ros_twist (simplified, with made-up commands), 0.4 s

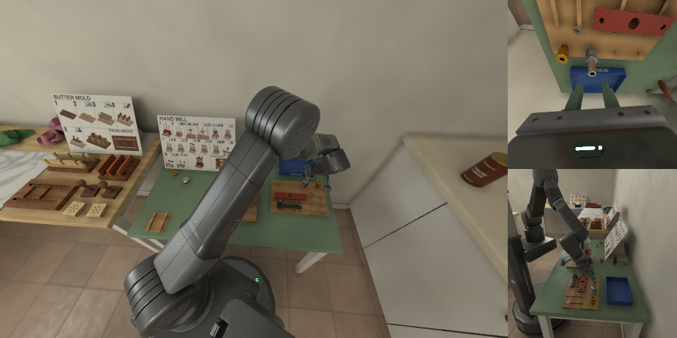R -130 -640 142, 29 -41 -87, 82 57 0, 35. Base. Head -61 50. Camera -135 -70 775, 31 -56 -77, -88 -48 0

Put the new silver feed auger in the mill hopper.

twist: {linear: {x: 0.001, y: 0.000, z: -0.034}, angular: {x: 0.00, y: 0.00, z: 0.00}}
gripper: {position: 0.035}
cmd_vel: {linear: {x: 0.000, y: 0.000}, angular: {z: 0.000}}
head: {pan: 0.00, tilt: 0.00}
